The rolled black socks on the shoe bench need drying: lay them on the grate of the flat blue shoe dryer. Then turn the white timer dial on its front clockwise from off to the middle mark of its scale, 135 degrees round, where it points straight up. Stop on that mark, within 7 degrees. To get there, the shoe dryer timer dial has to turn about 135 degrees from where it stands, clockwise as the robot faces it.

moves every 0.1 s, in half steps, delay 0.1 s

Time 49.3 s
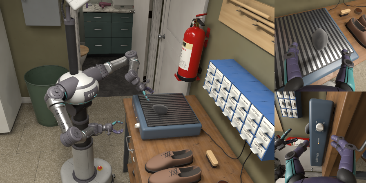C533 R488745533599500516503598482044t500472596i508527596m492526596e424720481 L530706562572565477470500405083t500550596i508451597m492451597e499673628

hold
hold
R499498498
hold
R500500500
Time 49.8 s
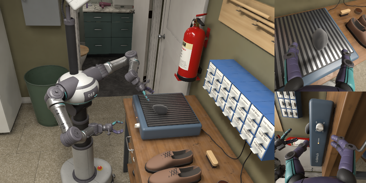C533 R488745533599500516503598482044t500472596i508527596m492526596e424720481 L530706562572565477470500405083t500550596i508451597m492451597e499673628

hold
hold
hold
hold
hold
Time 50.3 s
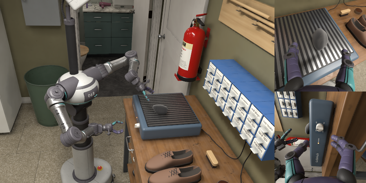C533 R488745533599500516503598482044t500472596i508527596m492526596e424720481 L530706562572565477470500405083t500550596i508451597m492451597e499673628

hold
hold
hold
hold
hold
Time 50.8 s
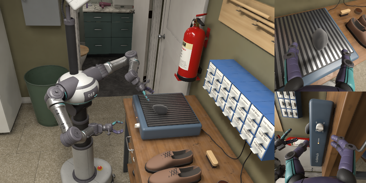C533 R488745533599500516503598482044t500472596i508527596m492526596e424720481 L530706562572565477470500405083t500550596i508451597m492451597e499673628

done
